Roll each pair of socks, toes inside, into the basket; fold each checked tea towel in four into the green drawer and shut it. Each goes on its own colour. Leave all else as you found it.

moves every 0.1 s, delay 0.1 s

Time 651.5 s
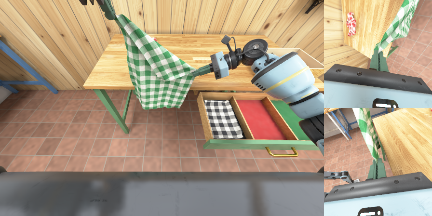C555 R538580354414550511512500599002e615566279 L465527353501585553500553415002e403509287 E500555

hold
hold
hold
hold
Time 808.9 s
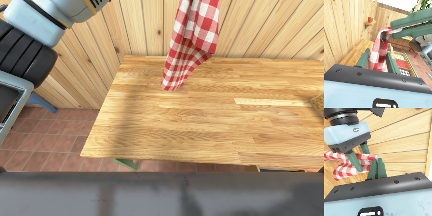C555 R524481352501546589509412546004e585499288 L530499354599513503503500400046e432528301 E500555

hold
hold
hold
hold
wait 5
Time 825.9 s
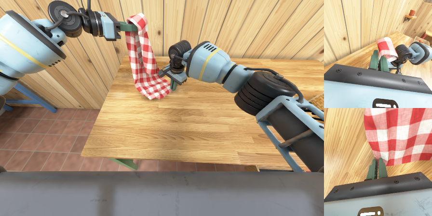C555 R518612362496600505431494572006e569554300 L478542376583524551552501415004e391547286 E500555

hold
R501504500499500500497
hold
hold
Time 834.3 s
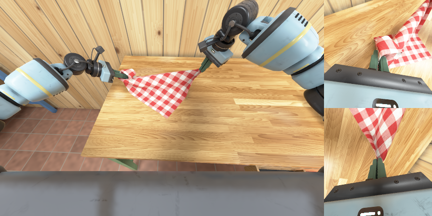C555 R549579361485596524441471576002e606546291 L455594369571557541549500413004e383558277 E500555

hold
hold
hold
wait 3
L500500500500500500510
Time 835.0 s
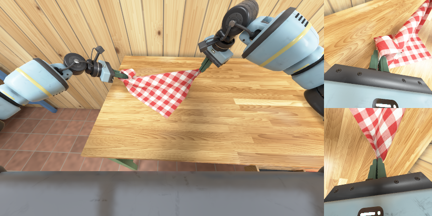C555 R549579361485596524441471576002e606545291 L455594369571557541549500413004e383558277 E500555

hold
hold
hold
L499499500500500500516
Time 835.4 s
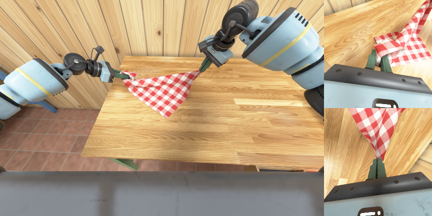C555 R549579361485596524441471576002e606545291 L455594369571557541550500413014e383558277 E500555

L497497499
L494494496
L489489492
L484485489
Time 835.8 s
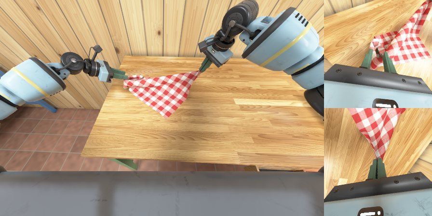C555 R549579361485596524441471576002e606545291 L453592368571557541550500413030e382558276 E500555

L484481486
L488480483499500501500
L497483480496498505500
L507489476492496509500
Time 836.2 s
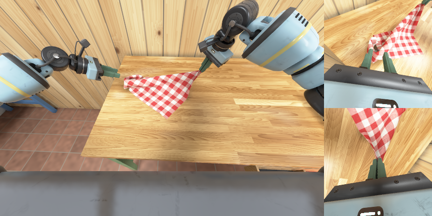C555 R549579361485596524441471576002e606545291 L448584361570559541550500414030e375554270 E500555

L517492473491496511500e498476502
L523495471490496512500
L526496471490495512500
L527495471489494512500
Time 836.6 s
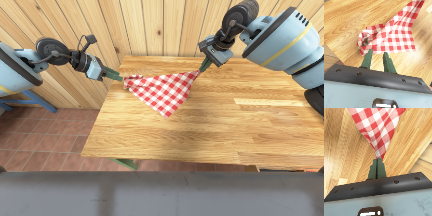C555 R549579361485596524441471576002e606545291 L455581349556575536556497417030e374544270 E500555

L528496471489494512500
L529499472490495512500
L530503474490495512500
L532506477491495511500
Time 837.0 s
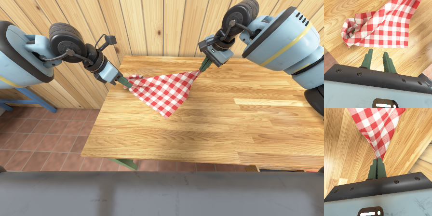C555 R549579361485596524441471576002e606545291 L468580337539588527563496423030e381537278 E500555

L533512480491496510500e535489526
L534516481491496510500
L535517482491495510500
L536517483492495510500
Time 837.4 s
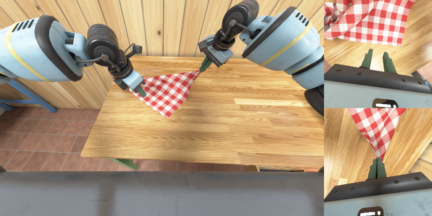C555 R549579361485596524441471576002e606545291 L482585328523596517569496428030e396533289 E500555

L537516483492496510500
L537515483491496510503
L535515483491496510500
L530513484493496509497
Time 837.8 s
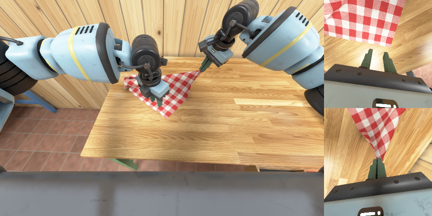C555 R549579361485596524441472576002e606545291 L498592321507600505575498433033e417533298 E500555

L517507491496498505500
hold
L499500500
L499500500500500500500
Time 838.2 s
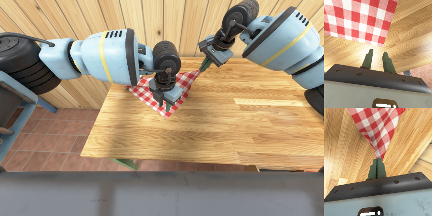C555 R549579361485596524441471576002e606545291 L504595317500600500576500435028e429534301 E500555

hold
hold
hold
L501502500
L504513500e505503501
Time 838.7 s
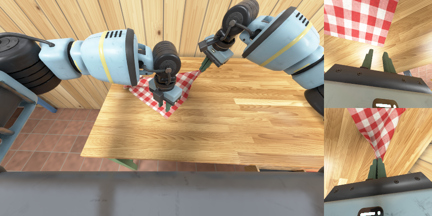C555 R549579361485596524441471576002e606545291 L504595317500600500576500435028e429534301 E500555

L508524500500501500500
L508527500
L506525501500501499500
L504520501500501499500
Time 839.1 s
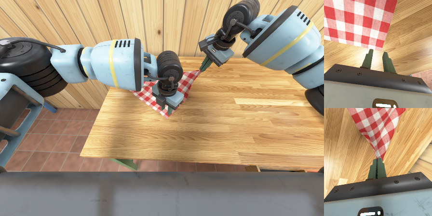C555 R549578360485596524441471576002e606545291 L507602317500600500576500435028e432537301 E500555

L502514500
L501508500
L500505500
L500503500
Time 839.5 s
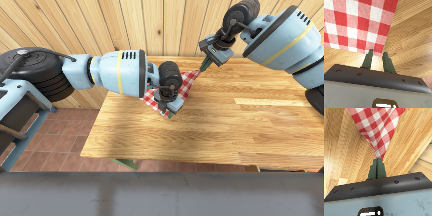C555 R549578360485596524441471576002e606545291 L508609317500600500575500434028e433541301 E500555

hold
hold
hold
L500501500
L501503501
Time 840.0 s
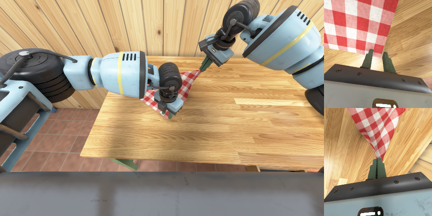C555 R549578360485596524441471576002e606545291 L508610317501600500575499434028e434541301 E500555

L502504501
L501503501
L500504501
hold
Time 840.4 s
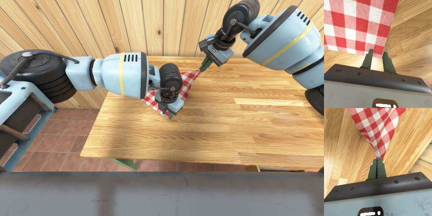C555 R549578360485596524441471576002e606545291 L508611318500600500575500434028e434542302 E500555

hold
L500503500
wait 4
L500503501500500500497
L500503501500500500507
L500503500500500500497
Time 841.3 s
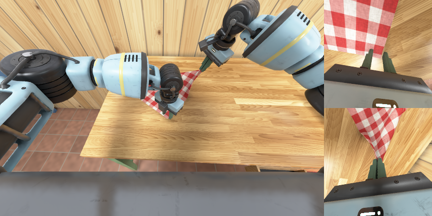C555 R549578360485596524441471576002e606545291 L508611318500600500575500434025e435542302 E500555

hold
hold
hold
L500503500499500499497
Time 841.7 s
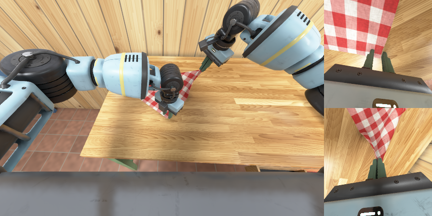C555 R549578360485596524441471576002e606545291 L508611318500600501575501434022e435541302 E500555

hold
hold
hold
L500503500500500500496
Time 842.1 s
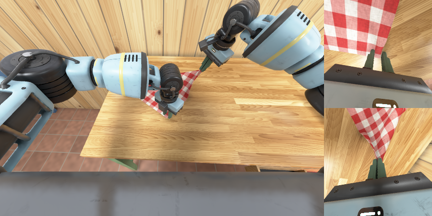C555 R549578360485596524441471576002e606545291 L508611318500600500575500434020e434542302 E500555

hold
hold
L499503500
L499503500499500500496
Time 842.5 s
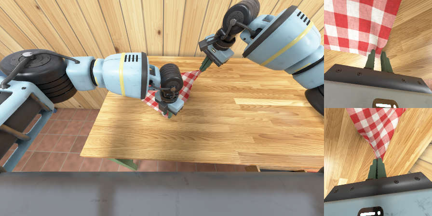C555 R549578360485596524441471576002e606545291 L508611318500600500575500434017e435542302 E500555

hold
L499503500500500500500
hold
L499504500500500500497
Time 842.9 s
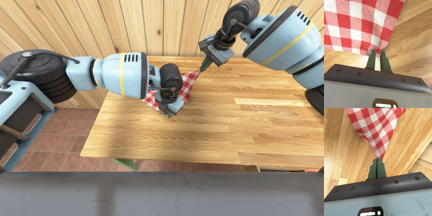C555 R549578360485596524441471576002e606545291 L508611318500600500575500434014e434542302 E500555

hold
L500503500
hold
L499503500499500500497
hold
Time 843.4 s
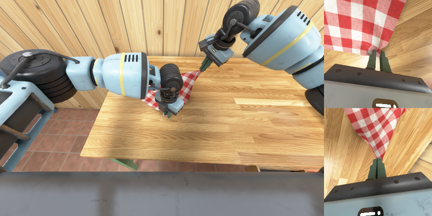C555 R549578360485596524441471576002e606545291 L508611318500600500575500434008e435542302 E500555

hold
hold
L500503500500500500497
hold
L500504500500500500505
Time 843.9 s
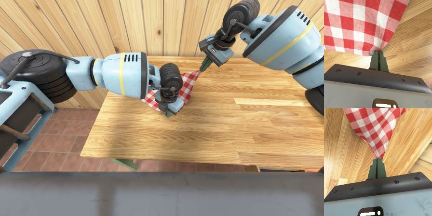C555 R549578360485596524441471576002e606545291 L508611318500600500575500434002e435542302 E500555

hold
L499503500500500500497
hold
hold
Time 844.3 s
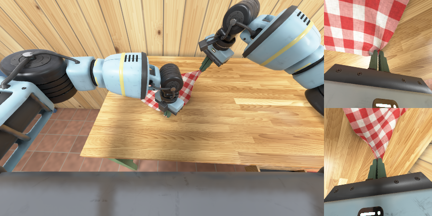C555 R549578360485596524441471576002e606545291 L508611318500600500575500434003e435542302 E500555

L499503500499500500505
hold
L499503500500500500495
hold
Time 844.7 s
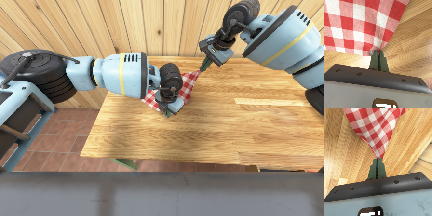C555 R549578360485596524441471576002e606545291 L508611318500600500575500434004e434542302 E500555

hold
L500504500
hold
L499503500
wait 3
R500496501 L498486501
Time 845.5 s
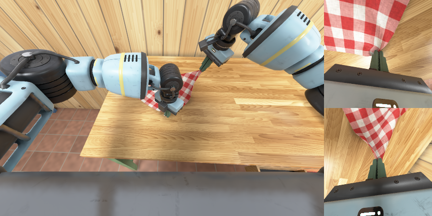C555 R549578360485596524441471576002e606545291 L508611318500600500575500434002e434542302 E500555

R501492501 L497469502
R501490500 L496460503501501501500
R502491500499500499500 L494462502502502503500
R503491501 L492463501503504504500
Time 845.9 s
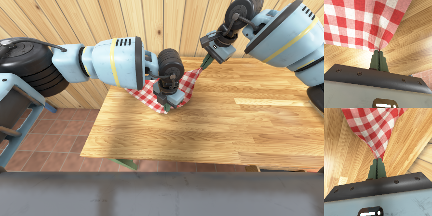C555 R549575361485596524441472576002e606544291 L507598319499600501574501433002e433536301 E500555

R503491502498500500500 L490464501505506505500
R503490502498500500500 L489464502506507506500e497471495
R502490503498500500500 L487463503506507507500
R502489502498500500500 L486462503506507507500
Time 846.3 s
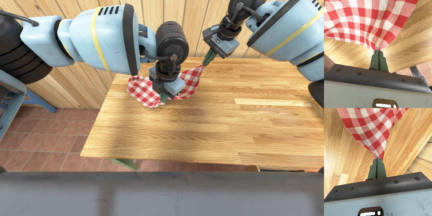C555 R551571361485596522441474576002e604541292 L502582319492599510568512427002e431525300 E500555

R502488500 L486463503507507506500
R501482500502503501500 L485464505507507505500
R499477499504506502500 L483465508507508505500
R497472498506507503500 L482466511508509505500
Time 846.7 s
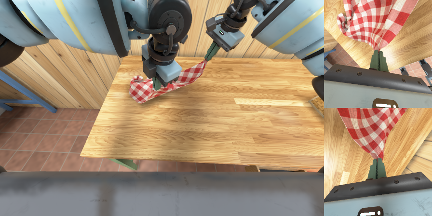C555 R551564362484596523444472578002e604538292 L496566321486597521558525422002e429514297 E500555

R495468497507508504500 L483467513508509505500
R495467497508509504500 L484467514508509505500
R495467497508509505500 L484468515508509505500
R495468497508509505500 L482468515509509505500
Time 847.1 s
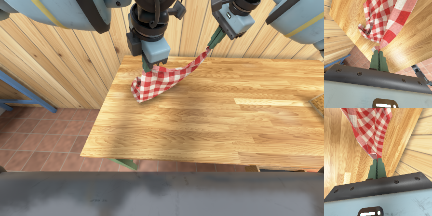C555 R549551360483592535455461581002e606534291 L489551327483592534544538419002e424507293 E500555

R494468497508509504500 L481467515509509504500e485483488
R494467496508509504500 L482466516509509504500
R494466496509509504500 L484467517509509504500
R495467497510509504500 L484467516509509504500
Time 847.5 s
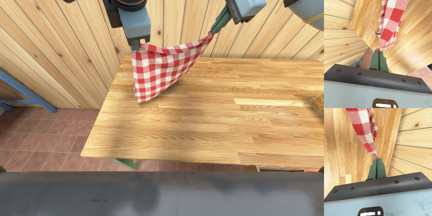C555 R547537359483586549469448580002e607529290 L481537334482586548530551420002e417500288 E500555

R494466498510508503500 L484466516510508503500
R493466498510508502500 L485466515510508502500
R492465497510508502500 L487465516510508502500
R492464497510508502500 L488465516511508502500
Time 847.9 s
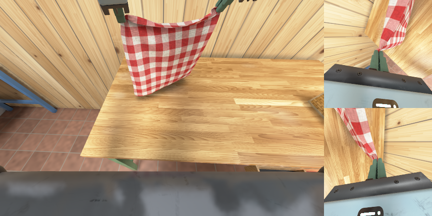C555 R544522358486577563482436574002e606523289 L474522341486577562518564425002e411497284 E500555

R492464497511508502500 L490464516511508502500
R492464497511508502500 L490463515510507502500
R493463497510507502500 L490462514510507502500e492500496
R495462498510507502500 L490461514511507502500e492502497
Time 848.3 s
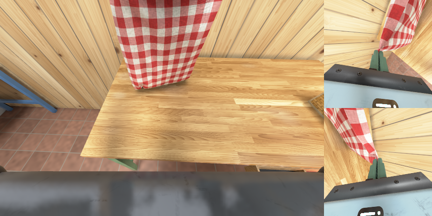C555 R541506357492566575492424565002e602516289 L470506347492566574508575434002e406494280 E500555

R496461497511507501500 L491462514511507501500e493504499
R497462496511506500500 L493462513511506500500e496505501
R498465496510506500500 L494465512510506500500
R499479498507504500500 L496479508507503501500
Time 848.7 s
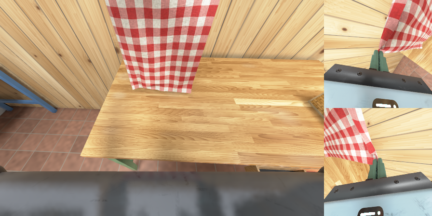C555 R539489355499553585499415553002e598507288 L466490353499554584501584446002e404496280 E500555

L499492503
L501500501501500500500
hold
R500500500
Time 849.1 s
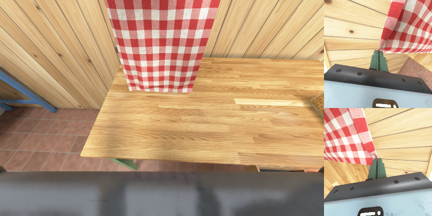C555 R539486355501549587500413549002e596505287 L465486355500550587500587450002e403495279 E500555

hold
hold
hold
hold
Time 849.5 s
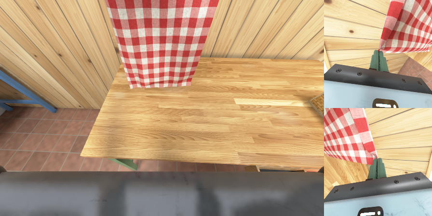C555 R539486355501549587500413549002e596505287 L465486355500550586500586450002e403496279 E500555

hold
hold
hold
hold
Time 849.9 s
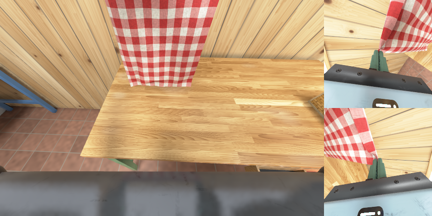C555 R539486355501549587500413549002e596505287 L465486355500550586500586450002e403496279 E500555

hold
B497500500
B490497499
B480494499
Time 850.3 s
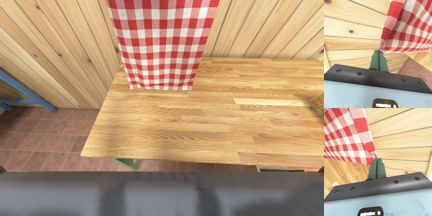C555 R539486355501550587500413550002e596505287 L465486355500550586500586450002e403495279 E500555

B470491498
B462488498
B454486498
B448484497
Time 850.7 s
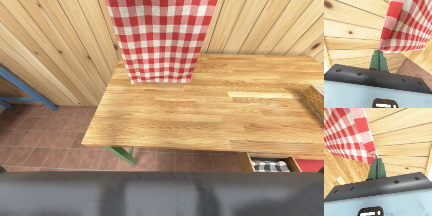C555 R539486355501550587500413550002e596505290 L465486355500550586500586450002e403496282 E500555

B443483496
B439481496
B436480497
B435480497
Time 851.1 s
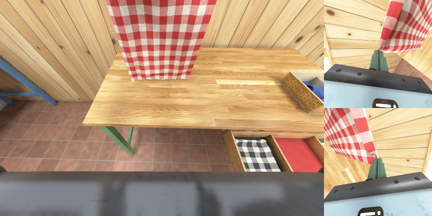C555 R539486355501550587500413550002e595505291 L465486355500550586500586450002e402496283 E500555

B435480496
B436481496
B438481497
B442482497
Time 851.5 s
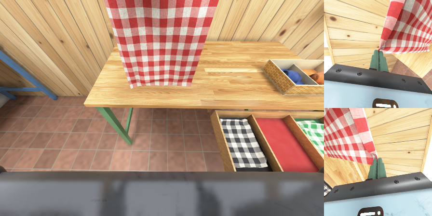C555 R539486355501549587500413549002e595505291 L465486355500550586500586450002e402496283 E500555

B447484497
B454486497
B461488498
B469490498
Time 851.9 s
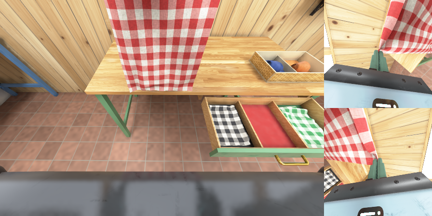C555 R539486355501549587500413549002e595505290 L465486355500550587500587450002e402496282 E500555

B477493498
B486496499
hold
hold
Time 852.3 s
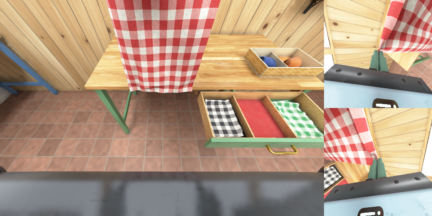C554 R539485355501549587500413549002e596505288 L465486355500550587500587450002e403496280 E500555

hold
hold
hold
hold
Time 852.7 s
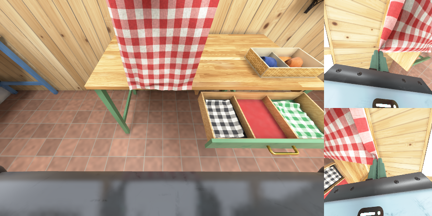C555 R539486355501550587500413550002e596505287 L465486355500550586500586450002e403496279 E500555

hold
hold
hold
hold
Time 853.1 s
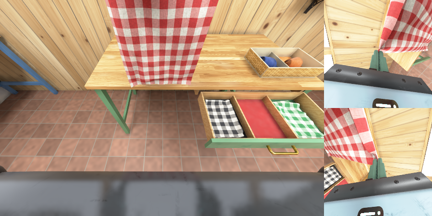C555 R539486355501549587500413549002e596505287 L465486355500550586500586450002e403496279 E500555

hold
R499518500495500500500 L500517501495500500500
R499535500489500500500 L500535501489500500500
R501543502487500500500 L499542503487500500500
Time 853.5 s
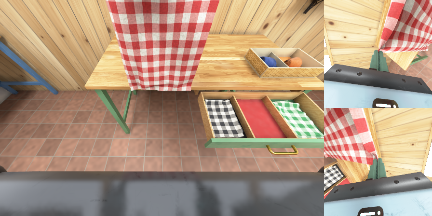C555 R538491355501554584500416554002e596506288 L465491355500555584500584445002e403496280 E500555

R503542502486500501500 L498541503487500500500
R502541502486500501500 L497541502487500500500
R501540502487500500500 L497542501487500500500
R500540502487500500500 L498541500487500500500
